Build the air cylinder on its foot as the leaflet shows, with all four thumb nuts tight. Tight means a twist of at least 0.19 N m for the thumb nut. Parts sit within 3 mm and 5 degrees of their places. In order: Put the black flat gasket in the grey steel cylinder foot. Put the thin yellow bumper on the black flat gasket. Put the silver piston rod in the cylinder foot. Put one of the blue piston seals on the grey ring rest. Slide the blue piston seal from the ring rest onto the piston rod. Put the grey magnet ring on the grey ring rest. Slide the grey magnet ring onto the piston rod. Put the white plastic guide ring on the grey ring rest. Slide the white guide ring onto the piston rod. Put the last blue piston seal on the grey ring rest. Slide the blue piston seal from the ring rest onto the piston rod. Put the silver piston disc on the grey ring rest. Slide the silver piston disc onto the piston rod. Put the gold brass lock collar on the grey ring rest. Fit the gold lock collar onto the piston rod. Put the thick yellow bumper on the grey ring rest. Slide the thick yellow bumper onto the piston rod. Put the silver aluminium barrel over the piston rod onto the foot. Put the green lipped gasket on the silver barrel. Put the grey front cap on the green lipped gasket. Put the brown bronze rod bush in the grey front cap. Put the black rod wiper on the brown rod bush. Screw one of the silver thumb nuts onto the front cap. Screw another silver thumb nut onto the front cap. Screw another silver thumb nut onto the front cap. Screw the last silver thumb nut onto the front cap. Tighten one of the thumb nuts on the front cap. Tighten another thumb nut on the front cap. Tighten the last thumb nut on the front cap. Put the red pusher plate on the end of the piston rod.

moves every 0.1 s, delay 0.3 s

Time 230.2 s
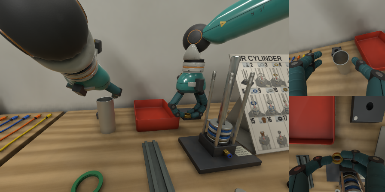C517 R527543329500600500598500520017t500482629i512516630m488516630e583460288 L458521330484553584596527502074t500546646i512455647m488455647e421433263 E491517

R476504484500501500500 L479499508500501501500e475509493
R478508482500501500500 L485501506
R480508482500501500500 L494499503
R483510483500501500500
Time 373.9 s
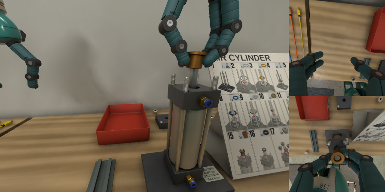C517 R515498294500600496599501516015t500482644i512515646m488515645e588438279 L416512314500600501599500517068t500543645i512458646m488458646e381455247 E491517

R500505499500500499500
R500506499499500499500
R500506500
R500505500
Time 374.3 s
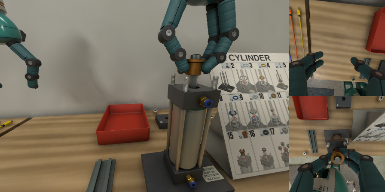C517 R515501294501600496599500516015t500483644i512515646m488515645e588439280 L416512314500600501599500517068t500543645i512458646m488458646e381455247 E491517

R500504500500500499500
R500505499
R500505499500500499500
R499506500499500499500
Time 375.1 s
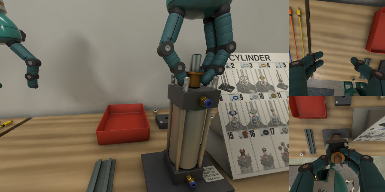C517 R515506294504600494599498516015t500483644i512515646m488516646e586441281 L416512314500600501599500517068t500543645i512458646m488458646e381455247 E491517

R500499500500500500500
R501498500499500500500i500496500
Rm500495499
hold
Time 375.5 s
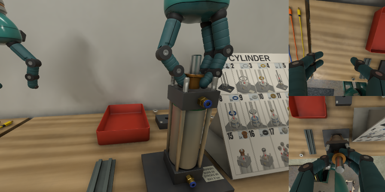C517 R515506294504600494599497516012t500486643i512513644m488517646e585441282 L416512314500600501599500517068t500543645i512458646m488458646e381455247 E491517

Rt500505498
Rm500494498
R501497499t500504498i500498499m500494498
R501493499
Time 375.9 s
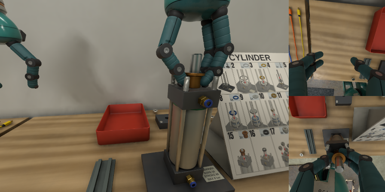C517 R515506294504600494599497516013t500485644i512513645m488516646e586441282 L416512314500600501599500517068t500543645i512458646m488458646e381455247 E491517

R500490500m500495498
hold
R500498500
Rt500504499i500498500m500496499
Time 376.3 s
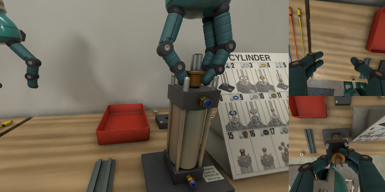C517 R515504293504600494599497516014t500484644i512513645m488517647e586440281 L416512314500600501599500517068t500543645i512458646m488458646e381455247 E491517

R500500500
hold
R499502500500500499500i500498499
R499504501
R500506501
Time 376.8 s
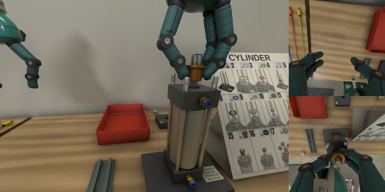C517 R515503294504600494599497516014t500484644i512514646m488517647e586440281 L416512314500600501599500517068t500543645i512458646m488458646e381455247 E491517

R500506501501500500500
R500505501
R500505501501500499500
R501506501t500505498i500497499m500494498
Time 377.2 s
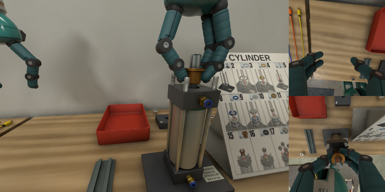C517 R515505294505600494599496516014t500484644i512514646m488517647e585441282 L416512314500600501599500517068t500543645i512458646m488458646e381455247 E491517

R500506501
R501507502t500504499i500496499m500493498
R501498500
hold
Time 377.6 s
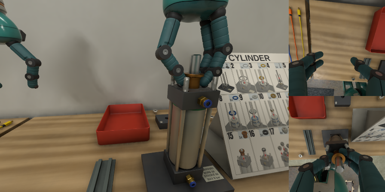C517 R515506294505600495599495516012t500485643i512513645m488516646e585441282 L416512314500600501599500517068t500543645i512458646m488458646e381455247 E491517

Rt500504499m500496499
Rt500505498m500496499
Rt500505498
hold
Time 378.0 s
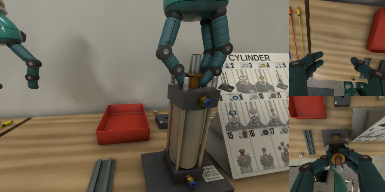C517 R515506294506600495599495516010t500485644i512511645m488514646e585441282 L416512314500600501599500517068t500543645i512458646m488458646e381455247 E491517

R500498500t500503499i500498499m500497499
R501497500t500501500i500499500m500499500
Rt500499500i500501500m500501500
R500499500t500498500i500503500m500502500
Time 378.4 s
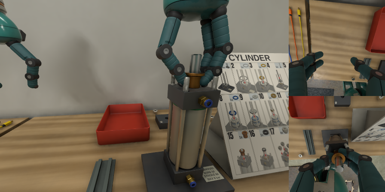C517 R515506294506600495599495516011t500485644i512512645m488515646e585441282 L416512314500600501599500517068t500543645i512458646m488458646e381455247 E491517

Rt500498499i500504500m500502499
Rt500493500i500510500m500507499
Rt500491501i500512501m500508500
Rt500493501i500512501m500506500
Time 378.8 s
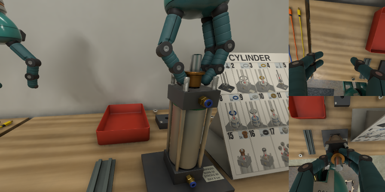C517 R515505294506600495599495516017t500482645i512514645m488518647e585441282 L416512314500600501599500517068t500543645i512458646m488458646e381455247 E491517

Rt500497501i500509501m500502500
Rt500500501i500507501
Rt500501500i500500501
Ri500497500 Lt500502501i500498501m500498501
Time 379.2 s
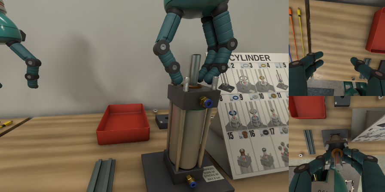C517 R515505294506600495599495516035t500473645i512526646m488525646e585441282 L416512314500600501599500517068t500543645i512458646m488458646e381455247 E491517

Ri500496500 Lt500510503i500490502m500490502
Lt500521503i500481502m500482502
Ri500498500 Lt500524501i500473500m500474500
Lt500519498i500481499m500481499
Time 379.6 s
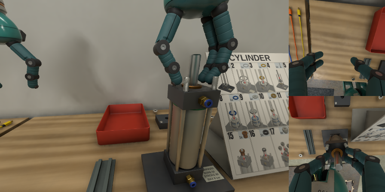C517 R515505294506600495599495516035t500474645i512527647m488525646e585441282 L416512314500600501599500517071t500545646i512457647m488457647e381455247 E491517

Lt500511498i500487498m500486498
Lt500508497
Lt500504499
Lt500501499
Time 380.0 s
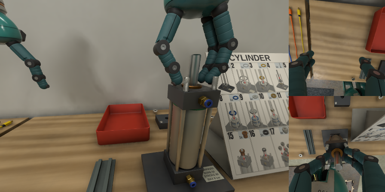C517 R515505294506600495599495516034t500474645i512525647m488525646e585441282 L416512314500600501599500517122t500570647i512431648m488431648e381455247 E491517

R500498500 L504495498t500491500i500508500m500508500
R500493499 L512490495501500500500t500488500i500512500m500512500
R500489499 L521487492t500489499i500510499m500511499
R501487499 L527488489t500491499i500509499m500510499
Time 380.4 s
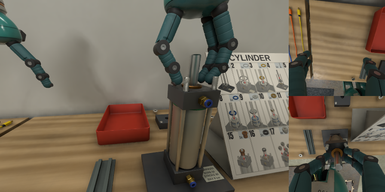C517 R515505294506600495599495516034t500474645i512525647m488525646e585441282 L416512313500600501599500517126t500575646i512427647m488426647e381454247 E491517

R501485500 L533490486t500493500i500510500m500511500
R500483501 L539490485t500494500i500511500m500512500
R500480501 L543490483t500494500i500511500m500512500
R500478501500499500500 L546489480t500494500i500511498m500512496
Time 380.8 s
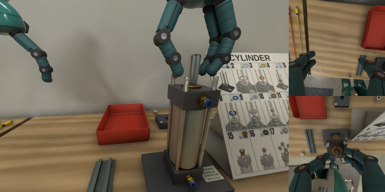C517 R515500294506600495599495516034t500474645i512525647m488525646e585438281 L426506310500600502599500517101t500560645i512441647m488442647e383451248 E491517

R498480506500497500500 L548490478t500493500i500511493m500512491
R494486515501494500500 L548492479t500492500i500512487m500513485e521488514
R492492524501491500500e487499504 L549495480t500491497i500512486m500511488e525489515
R494496529501488501500 L550496481t500491493i500511491m500510493e528491517
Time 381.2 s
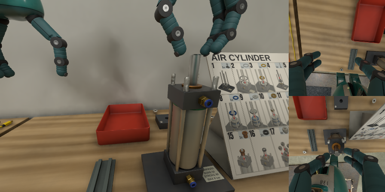C517 R515491294505600495598495517034t500474645i512525647m488525646e584435279 L445502301500600502599500517079t500553645i512455646m488458644e389448253 E491517

R496498532501486501500 L550496481t500491490i500509496m500503498
R497504534501485501500 L550500480t500488487i500503499m500505499
R500506536501484502500 L550500481t500489491i500503500
R505513536501483502500 L550502483t500492495i500502500
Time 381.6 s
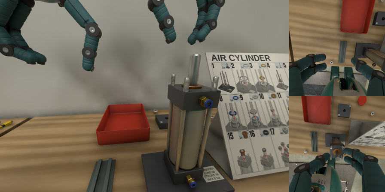C517 R512487305505600497595496532034t500474645i512525647m488525646e579437282 L466500293500600502599500517053t500541641i512471631m488472631e401444260 E491517

R510519536501482502500 L550505484t500494498
R514522537501481502500 L548509484t500503503i500504499m500503499
R517523534501482502500 L546513484t500506502i500501500m500501500
R519522527501484501500 L546516485t500498499
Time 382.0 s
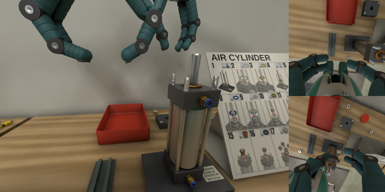C517 R513492320503600498584498554034t500474645i512525647m488525646e576443286 L488500285500600502599500517036t500528630i512475631m488475630e418442267 E491517

R519520521501488501500 L547519487i500499500m500499501e545504506
R518519518501493501500 L547522488
R516518515 L545526489m500499500
R514517510 L542532491
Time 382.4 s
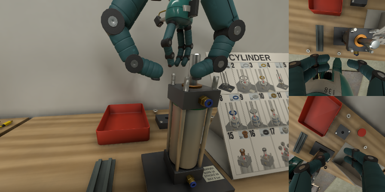C517 R521501334501600499568500574034t500474645i512525647m488525646e578450287 L509506278500600501599500517036t500529631i512476631m488476630e437443271 E491517

R510511507 L538535493
L532537493
L527539493
R499500499 L523541495
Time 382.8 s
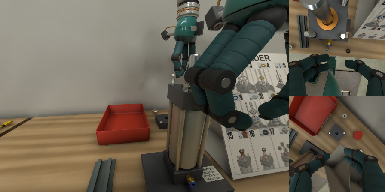C517 R527509340501600500565500576034t500474645i512525647m488525646e581454287 L528519273500600501599500517033t500526629i512476631m488476631e456451271 E491517

L520540497
L516536497
L510532498
L505530498
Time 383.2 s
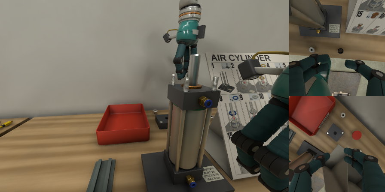C517 R528509340501600500565499576034t500474645i512525647m488525646e581454287 L539536271500600501599500517033t500526629i512476631m488475631e468461270 E491517

L502527499
L500523500
L499515500
L499506500
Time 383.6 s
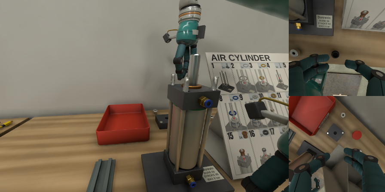C517 R528509340501600500565499576034t500474645i512525647m488525646e581454287 L543550270500600501599500517033t500526629i512476631m488475631e472469269 E491517

L500501500
hold
hold
hold
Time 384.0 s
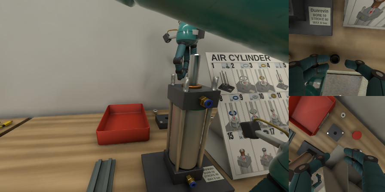C517 R528509340501600500565499576034t500474645i512525647m488525646e581454287 L543555270500600502599500517033t500526629i512476631m488475631e473472269 E491517

hold
R500501500 L500498500
L500497499
R500501500
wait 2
L499504499499500500500
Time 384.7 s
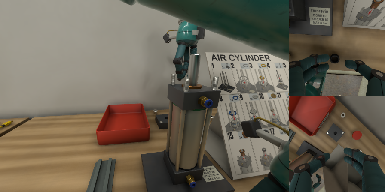C517 R528510340501600500565499576034t500474645i512525647m488525646e581454287 L543555270500600502599500517033t500526629i512476631m488475631e473471269 E491517

L497508498
L497510498499500501500
L498509499
L500508499
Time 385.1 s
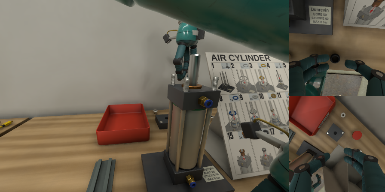C517 R528510340501600500565499576034t500474645i512525647m488525646e581454287 L543556269500600501599500517033t500526629i512476631m488475631e472472269 E491517

L501506500
hold
L500501499
hold
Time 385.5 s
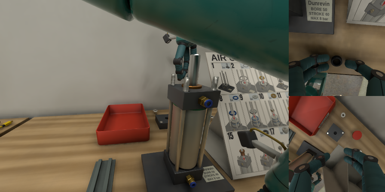C517 R528510340501600500565499576034t500474645i512525647m488525646e581454287 L542560269499600500599501517033t500526629i512476631m488475631e473474269 E491517

L500500500
Lt500496500i500504500m500504500
L500501501t500495500i500505500m500505500
L500502501500500499500i500505500m500505500
L499502500t500497500i500505500m500505500
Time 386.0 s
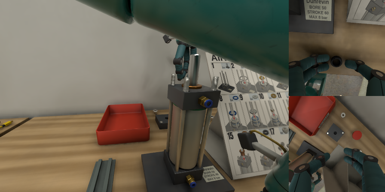C517 R528510340501600500565499576034t500474645i512525647m488525646e581454287 L542560269499600500599501517033t500526629i512476631m488476631e473475269 E491517

Lt500498500i500505500m500505500
Lt500498500i500505500m500505500
Lt500500501i500504500m500504500
Lt500501500i500500501m500499500
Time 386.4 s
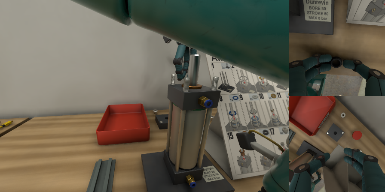C517 R528510340501600500565499576034t500474645i512525647m488525646e581454287 L542560269500600500599500517022t500521629i512482630m488482630e472475269 E491517

Lt500498499i500501500m500501500
Lt500496498i500502499m500502499
Lt500495498m500503499
Lt500495498i500504499m500504499
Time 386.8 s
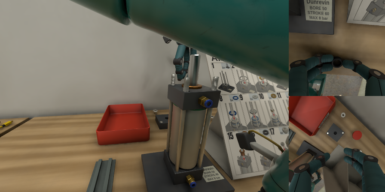C517 R528510340501600500565499576034t500474645i512525647m488525646e581454287 L542560269500600500599500517020t500521629i512484630m488484630e472475269 E491517

hold
L500501500m500504499
L500498500i500505499m500504499
L500494500t500495499
L501489500
L501486500
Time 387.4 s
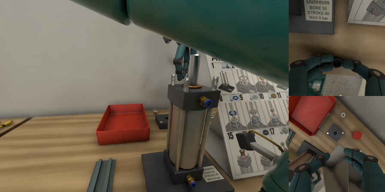C517 R528510340501600500565499576034t500474645i512525647m488525646e581454287 L542560269500600500599500517018t500519629i512485630m488485630e472475269 E491517

L500484500
L499483501
L498482501
L497480501
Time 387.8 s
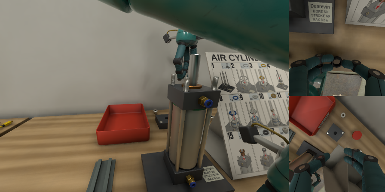C517 R528510340501600500565499576034t500474645i512525647m488525646e581454287 L542555269500600500599500517017t500519630i512485631m488485630e471471269 E491517

L496478502
L496477503
L495475505
L495473506
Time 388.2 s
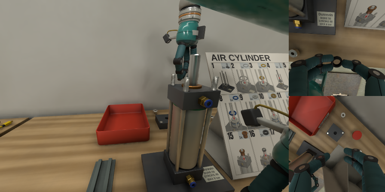C517 R528510340501600500565499576034t500474645i512525647m488525646e581454287 L541547269500600501599500517017t500519630i512485631m488485630e469466270 E491517

L494470505
L493467505
L492465506
L491465508499500501500
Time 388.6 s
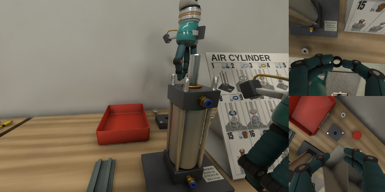C517 R528510340501600500565499576034t500474645i512525647m488525646e581454287 L539535271500600500599500517017t500519630i512485631m488485630e466459271 E491517

L490464509
L489463511
L487462514
L486462516
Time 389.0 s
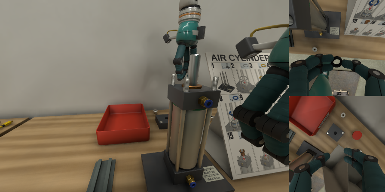C517 R528510340501600500565499576034t500474645i512525647m488525646e581454287 L536520274500600500599500517017t500519630i512485631m488485630e461451270 E491517

L483463517
L480466519
L478473520
L478481520
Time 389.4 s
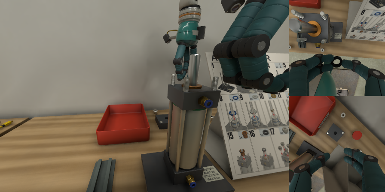C517 R528510340501600500565499576034t500474645i512525647m488525646e581454287 L530503281500600500599500517017t500519630i512485631m488485630e455444269 E491517

L480488519
L482494517
L487503513
L492510508
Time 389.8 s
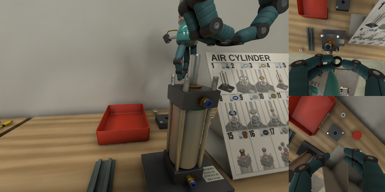C517 R528510340501600500565499576034t500474645i512525647m488525646e581454287 L520493289500600500599500517017t500519630i512485631m488485630e448440269 E491517

L497508504
L499503501
hold
hold
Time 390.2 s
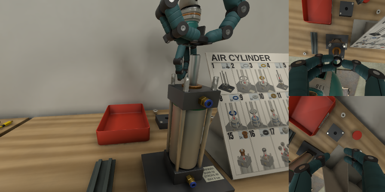C517 R528510340501600500565499576034t500474645i512525647m488525646e581454287 L515494294500600499599500517017t500519630i512485631m488485630e445442270 E491517

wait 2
L500500501
L500501502
L500501501
hold
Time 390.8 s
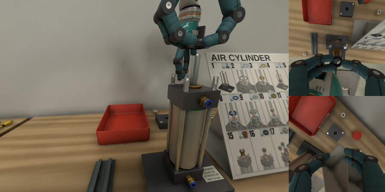C517 R528510340501600500565499576034t500474645i512525647m488525646e581454287 L515495294500600500599501517017t500519630i512485631m488485630e445442270 E491517

hold
L501501499502500497500
L501502497503500494500
L500502496503500494500
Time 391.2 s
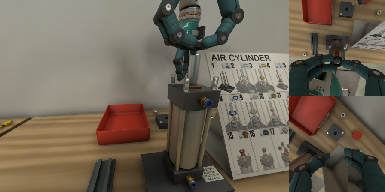C517 R528510340501600500565499576034t500474645i512525647m488525646e581454287 L515495294500600500599501517017t500519630i512485631m488485630e445442270 E491517

L500502497502500496500
hold
L501501500t500495497i500505497
L500501500
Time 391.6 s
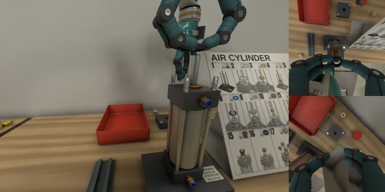C517 R528510340501600500565499576034t500474645i512525647m488525646e581454287 L516496293507600504598492517017t500519630i512485631m488485630e440443271 E491517

hold
hold
hold
hold
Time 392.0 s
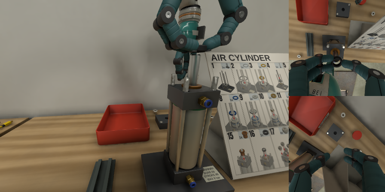C517 R528510340501600500565499576034t500474645i512525647m488525646e581454287 L516496293507600504598492517017t500519629i512485631m488485630e440443271 E491517

L500500501
L500501501
hold
L500501500
L500502500
L500503500
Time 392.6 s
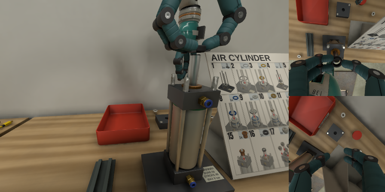C517 R528510340501600500565499576034t500474645i512525647m488525646e581454287 L516496293507600504598492517017t500519629i512485631m488485630e440443271 E491517

L500503500
L501502500
L501502500
L500503500
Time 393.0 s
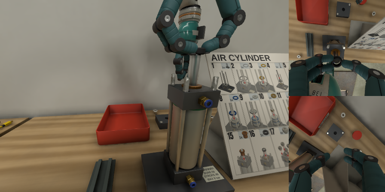C517 R528510340501600500565499576034t500474645i512525647m488525646e581454287 L516497293507600504598492517017t500519629i512485631m488485630e440444271 E491517

L500503500
L500502500
L500501500
hold
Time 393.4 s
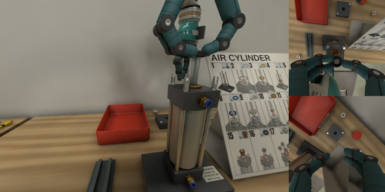C517 R528510340501600500565499576034t500474645i512525647m488525646e581454287 L516498293507600504598492516017t500519629i512485631m488485630e440444271 E491517

hold
L500502500
L500504500
L500505500
L501505500
